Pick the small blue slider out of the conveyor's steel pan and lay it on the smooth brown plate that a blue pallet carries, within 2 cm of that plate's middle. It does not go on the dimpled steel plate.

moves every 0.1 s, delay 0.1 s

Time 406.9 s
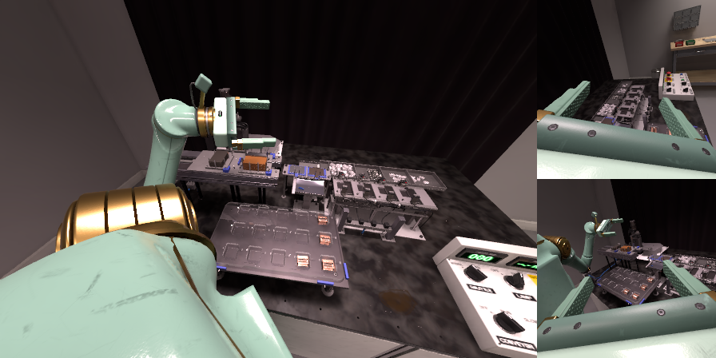C539 R576545261441507581581499559110e586597176 L500543356599507515511540409110e422599316

hold
L503498502499498500500
L507496507497495501500
L512495513494492502500
L517495517492489503500
L520497519491487504500
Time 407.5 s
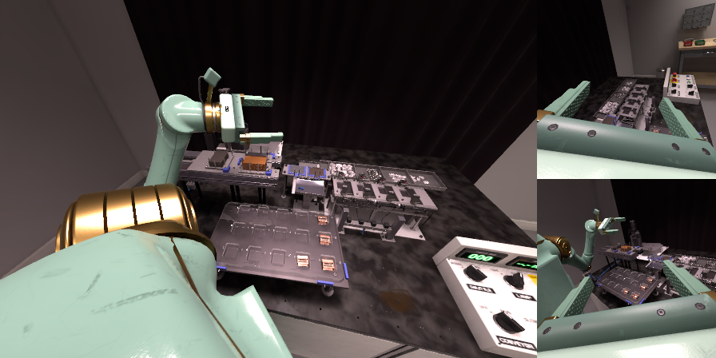C539 R576545261441507581581499559110e586597176 L503541360597510521517536408110e422596320

R500499499 L521499520490485504500
L520502519490485504500
L520504518491485503496
L519508517490485503500
L518511515490485504491
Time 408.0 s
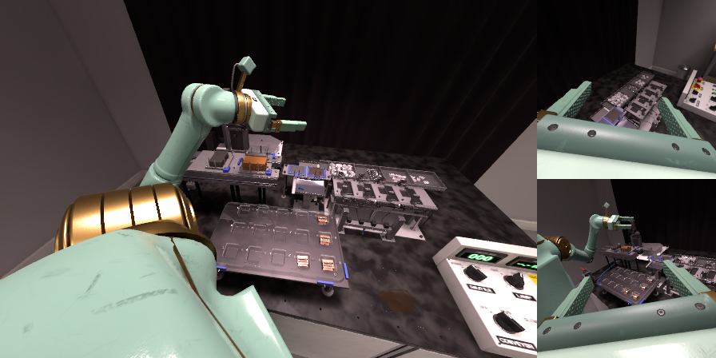C539 R576545261441507581581499559110e586597176 L515543371586524544540520411106e422584332

L517514514490485504500
L516517513490485504490
L515520512490485504500
L513523510490485504491
L511522507491486504500e507464516
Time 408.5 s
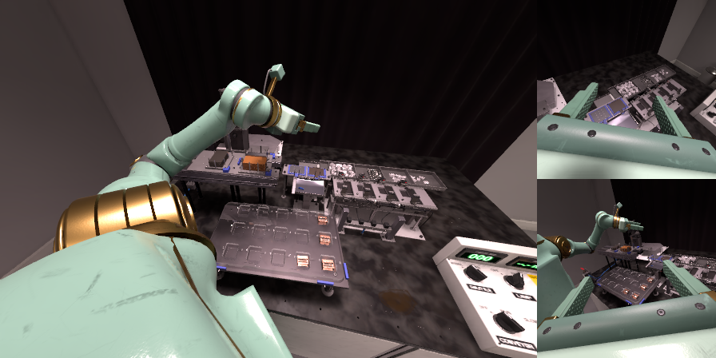C539 R576545261441507581581499559110e586597176 L524552378570540560562509422078e424568342

L509521505492487503500
L507519504493489503500e505461511
L503513503495493502500e502461506
L500505502e497464501
Le496476499
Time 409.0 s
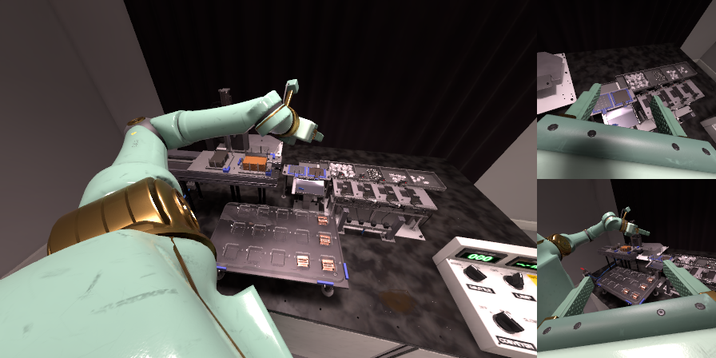C539 R576545261441507581581499559110e586597176 L528561381555551566576503435078e427548349

L499500499
L499500500500500500500
hold
L499499500
Re501500500 L499499500500500500500e499498499
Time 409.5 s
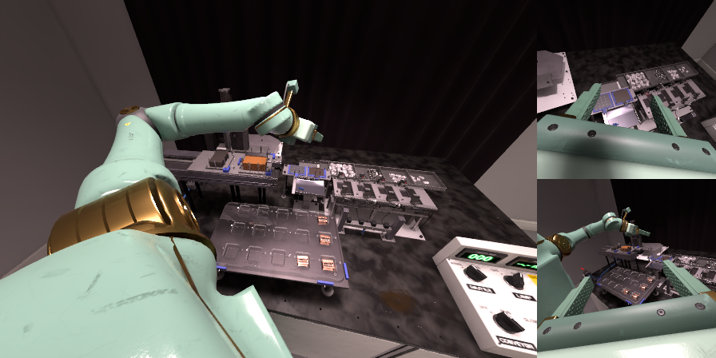C539 R577545261441507581581499559110e586597176 L528562381555551566576503435078e426542348

Re501500499 Le499497499
L499500500e499497500
Le499498500
Le499499500
Re499500500 L498499500e499503500
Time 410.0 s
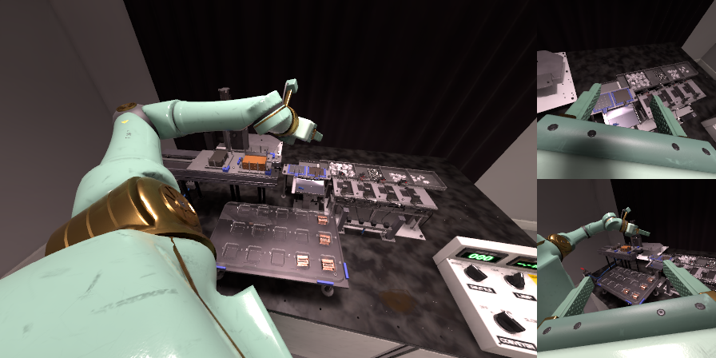C539 R576544261441507581581499559110e586597175 L528561381555551566576503435078e425540348

hold
hold
L500500499
L500501499499500500500
hold
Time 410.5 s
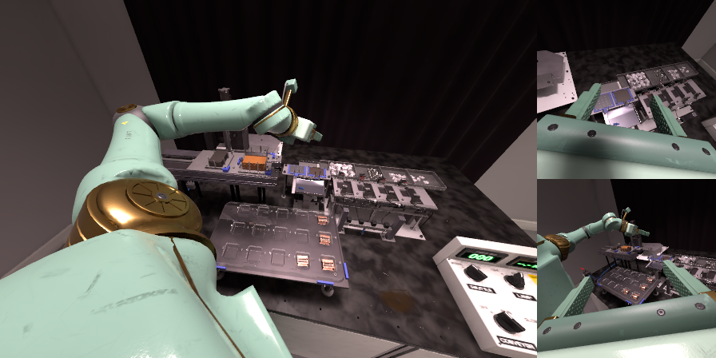C539 R576544261441507581581499559110e586597175 L528561380555551566575503434078e425541348

L499500500
L499500500500499499490
Re500500501 L502508500497496501500e508502504
L505522501493491503491e521504511
L509530501491488504500e529502514
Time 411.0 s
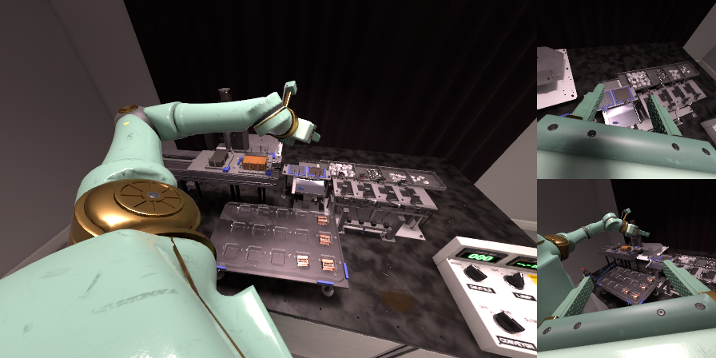C539 R576545261441507581581499559110e586597176 L528563381553553566577501437058e425542348

L508530500492488504500e527496512
L504524499494490503500e519487508
Re501499501 L500521499494491502490e516480505
L499527498492489503500
L500537497490487504497
